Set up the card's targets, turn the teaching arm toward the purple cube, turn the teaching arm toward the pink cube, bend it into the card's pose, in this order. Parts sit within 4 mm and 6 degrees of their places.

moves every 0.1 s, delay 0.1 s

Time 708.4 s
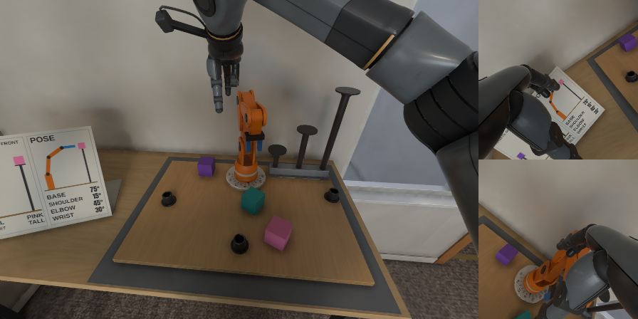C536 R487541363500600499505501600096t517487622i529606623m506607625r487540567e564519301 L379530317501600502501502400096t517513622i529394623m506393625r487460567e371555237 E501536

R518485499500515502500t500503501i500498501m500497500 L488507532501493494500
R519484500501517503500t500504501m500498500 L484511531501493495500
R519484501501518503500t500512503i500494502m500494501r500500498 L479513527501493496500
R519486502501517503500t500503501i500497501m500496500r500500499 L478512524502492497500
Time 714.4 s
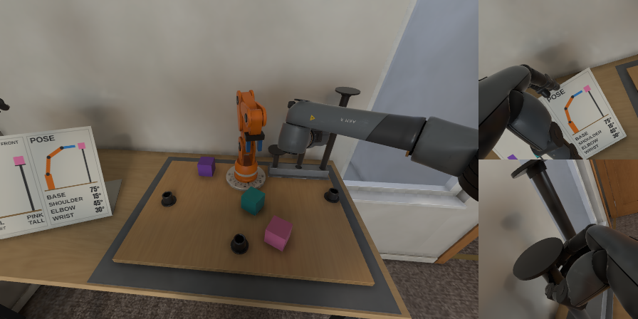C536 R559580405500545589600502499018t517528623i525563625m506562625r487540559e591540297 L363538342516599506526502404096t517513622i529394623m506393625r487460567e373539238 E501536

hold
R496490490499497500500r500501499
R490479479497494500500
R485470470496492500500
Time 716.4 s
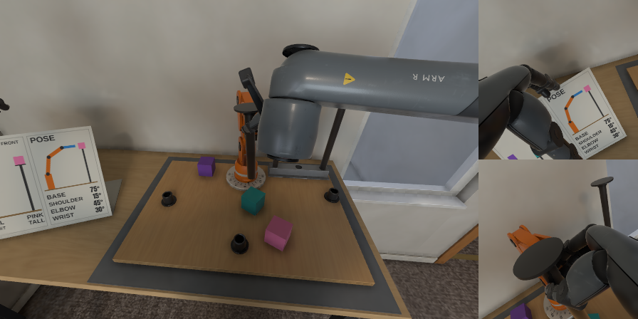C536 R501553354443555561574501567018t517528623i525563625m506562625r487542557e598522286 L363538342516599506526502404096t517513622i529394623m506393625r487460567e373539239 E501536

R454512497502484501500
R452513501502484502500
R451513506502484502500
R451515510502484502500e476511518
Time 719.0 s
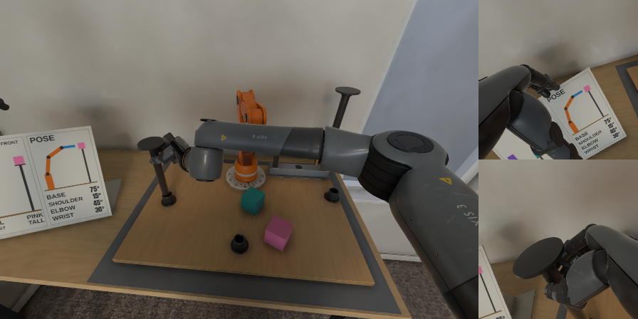C536 R436583365411545510510498599018t517528623i525563625m506562625r486543557e560546308 L363538342516599506526502404096t517513622i529394623m506393625r487460567e373539238 E501536

R500505500
R500505500
R500506501
R500506501t502516495
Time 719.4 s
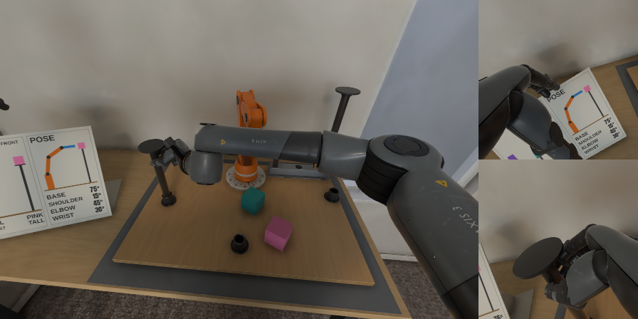C536 R436585365411545510510498599018t517528623i525563625m506562624r486543557e560548308 L363538342516599506526502404096t517513622i529394623m506393625r487460567e373539238 E501536

R501505500
R501505500
R501505500
R501505500
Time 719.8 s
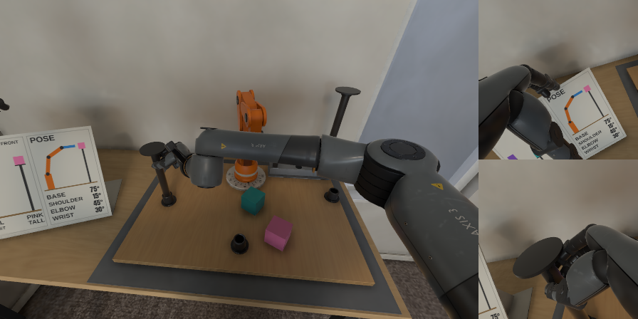C536 R436588365411545510510498599018t517528623i525563625m506562624r486543557e560550308 L363538342516599506526502403096t517513622i529394623m506393625r487460567e373539238 E501536

R501505499
R500505499
R500505499
R500505500
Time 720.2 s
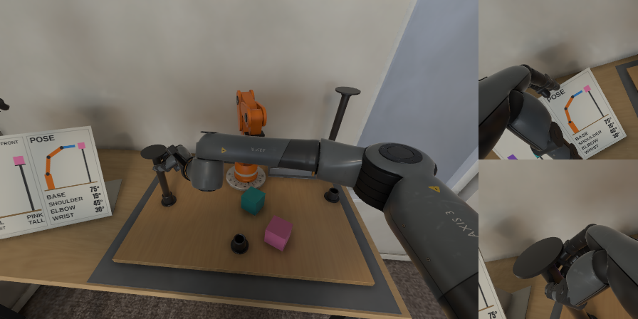C536 R436590365411545510510498599018t517528623i525563625m506562624r486543557e560552308 L363538342516599506526502404096t517513622i529394623m506393625r487460567e373539238 E501536

R500505499
R500506499
R500506499t501516495i499490496
R501506500
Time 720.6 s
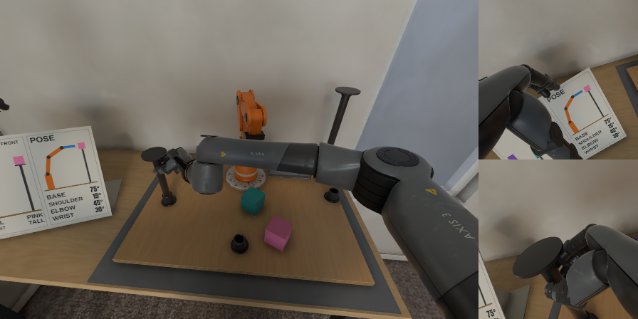C536 R436592365411545510510498599018t518529623i525563625m506562624r486543557e560554308 L363538342516599506526502404096t517513622i529394623m506393625r487460567e373539239 E501536

R500499501
R500499501
hold
hold
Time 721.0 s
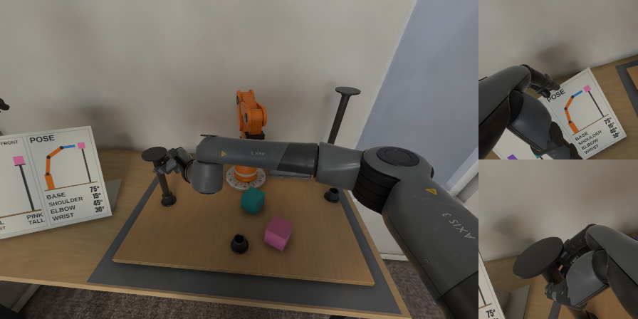C536 R436592365411545510510498599018t517529623i525563624m506562624r486543557e560553308 L363538342516599506526502404096t517513622i529394623m506393625r487460567e373539238 E501536

hold
hold
Rt501509498i500494499m500496499
R500500501t500501500i500499500m500499500
R500500501500499500500t500499500i500501500m500501500
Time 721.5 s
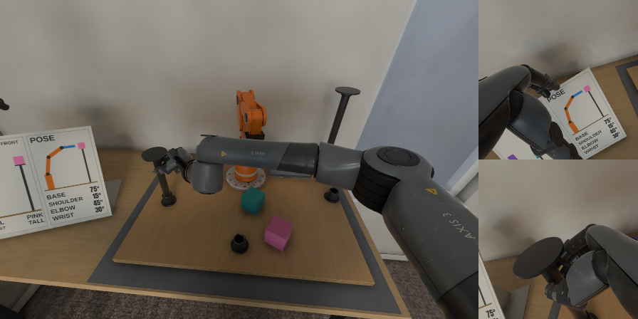C536 R436592365411545510510498599018t517528623i525563624m506562624r486543557e560553308 L363538342516599506526502404096t517513622i529394623m506393625r487460567e373539238 E501536

R502500501t500499500i500501500m500502500
R514498502t500499500i500502500m500503500
R528495502t500498500i500503500m500503500
R540495502500499499500t500492500i501509500m500509500r500499503
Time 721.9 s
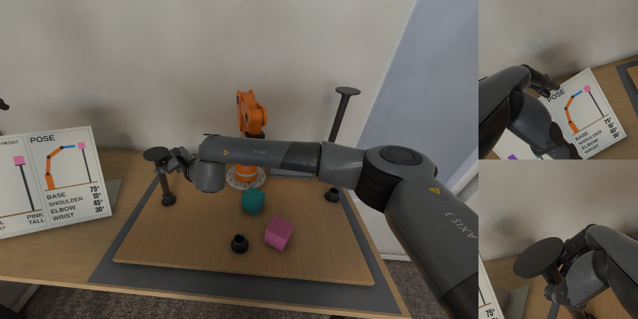C536 R438592365411545509509498600022t517526623i525565625m506564624r486543557e562553308 L363538342516599506526502404096t517513622i529394623m506393625r487460567e374539238 E501536

R546499500500499497500t500487500i501513500m500514500r500498506
R547507495499498495500i501512500m500513500r500497507
R547514490499497492500m500508500r500499506e534478486
R547517487499497490500r500500504e530476485
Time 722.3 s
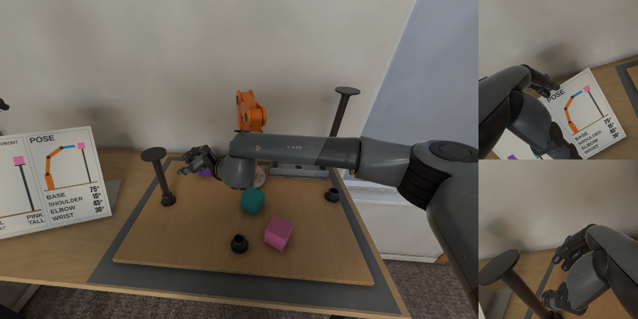C536 R457592365413549508508498600046t517515623i526578625m506578625r487541562e578548304 L363538342516599506526502403096t517513622i529394623m506393625r487460567e373539238 E501536

R547518485498497490500e526476484
R544518487498497491500i500501500
R542515491499498492500r500500501
R542512495499499493500
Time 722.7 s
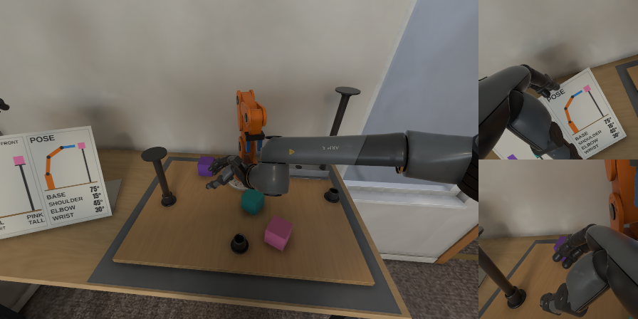C536 R478600359420560504504499600051t517513623i527580625m506581625r487541566e590539298 L363538342516599506526502403096t517513622i529394623m506393625r487460567e373539239 E501536

R545509497499500495500
R547504499499502498500
R548501502499504500500
R544501508499504501500
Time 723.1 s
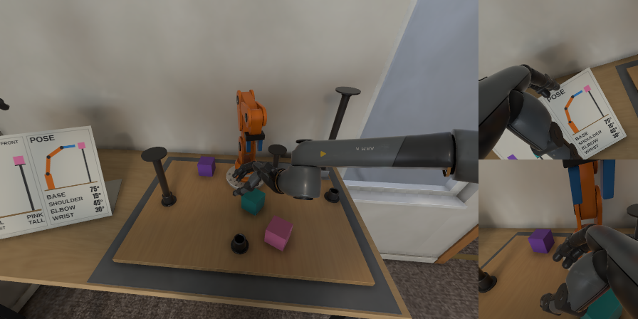C536 R498604358425566504505499600052t517513623i527581625m506581625r487541567e600533289 L363538342516599506526502403096t517513622i529394623m506393625r487460567e373539238 E501536

R539503515499505502500
R538504522500506503500
R540506527500507504500
R540507531500508505500
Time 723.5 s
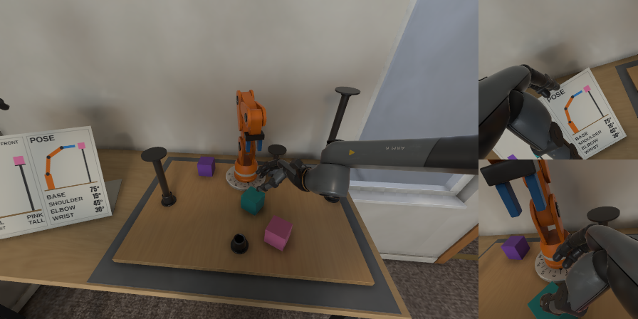C536 R516605364423563510513500599052t517513623i527581625m506581625r487541567e605531283 L363538342516599506526502404096t517513622i529394623m506393625r487460567e373539239 E501536

R536507534500508505500
R531508531500507505500
R527508527501506504500
R522508523501505503500
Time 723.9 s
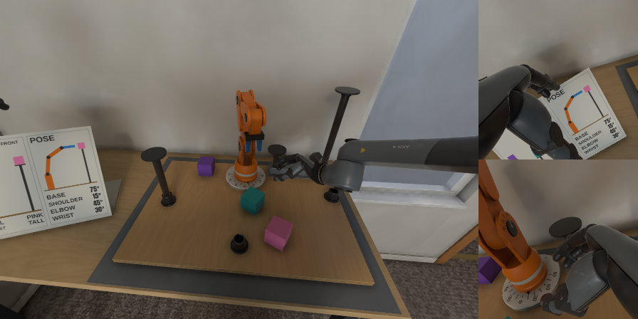C536 R531608379420557518524502597052t517513623i527581625m506581625r487541567e604532285 L363538342516599506526502404096t517513622i529394623m506393625r487460567e373539238 E501536

R518507521501505502500
R517508521501505502500
R517508522501504503500
R515505521501504503500
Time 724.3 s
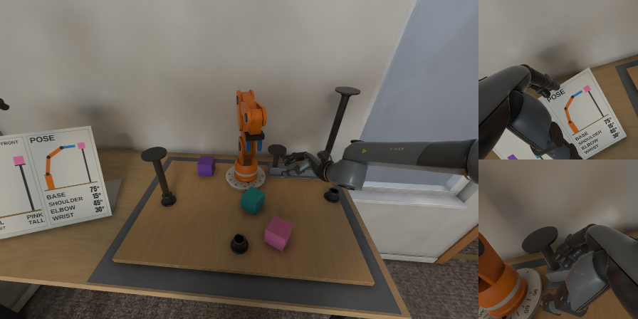C536 R540611389419554525530502595052t517513623i527581625m506581625r487541567e602537289 L363538342516599506526502404096t517513622i529394623m506393625r487460567e373539239 E501536

R513503517501504502500
R508501509
hold
hold
